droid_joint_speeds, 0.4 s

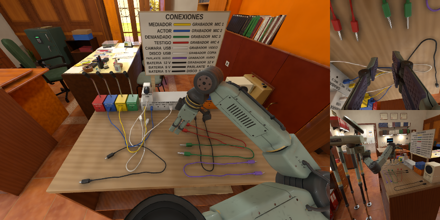R joints 79 85 -60 126 112 -99 -20, 582 -49 114, 10 32 -94, -95 31 1, 28. Torso joints 619. Base. Head 0 41. Camera 240 0 507, 75 0 -66, 0 -100 0

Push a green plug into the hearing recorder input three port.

[0.32, -0.01, -0.20, -0.06, 0.06, 0.01, -0.78, 0.77, 0.014, 0.000, 0.000, 0.000, 0.00, 0.00]
